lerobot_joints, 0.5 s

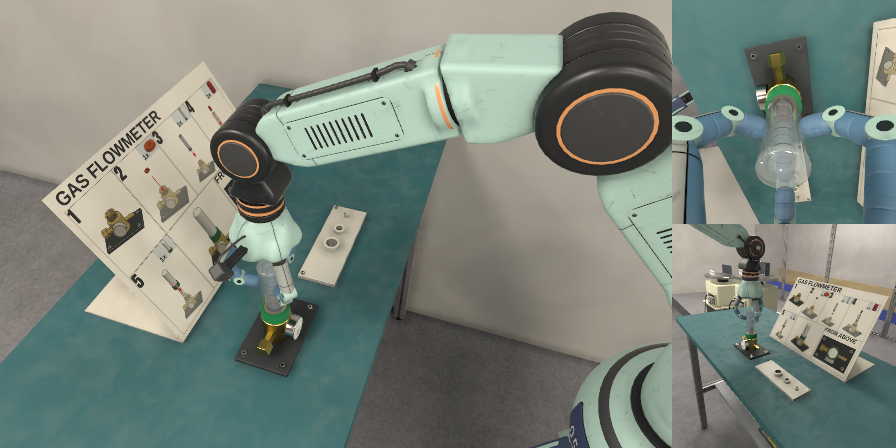R joints 18 27 80 3 64 41, 519 -170 127, 0 0 -100, 49 -87 0, 32, tips 0 -24 131, 21 11 132, -19 13 132. Torso joints 232. Camera 431 303 704, -1 -72 -69, -100 1 0
{"j1.pos": 18.2, "j2.pos": 26.9, "j3.pos": 79.7, "j4.pos": 3.5, "j5.pos": 64.0, "j6.pos": 41.1, "grip.pos": 22, "thumb_x.pos": 0.0, "thumb_y.pos": -24.4, "thumb_z.pos": 131.5, "index_x.pos": 21.2, "index_y.pos": 10.7, "index_z.pos": 131.7, "middle_x.pos": -19.2, "middle_y.pos": 12.8, "middle_z.pos": 131.8, "t1.pos": 231.5}

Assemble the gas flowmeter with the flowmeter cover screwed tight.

{"j1.pos": 18.2, "j2.pos": 27.0, "j3.pos": 79.7, "j4.pos": 3.5, "j5.pos": 64.0, "j6.pos": 42.3, "grip.pos": 25, "thumb_x.pos": 0.0, "thumb_y.pos": -26.7, "thumb_z.pos": 131.5, "index_x.pos": 23.1, "index_y.pos": 11.9, "index_z.pos": 131.8, "middle_x.pos": -21.4, "middle_y.pos": 13.7, "middle_z.pos": 131.9, "t1.pos": 231.5}
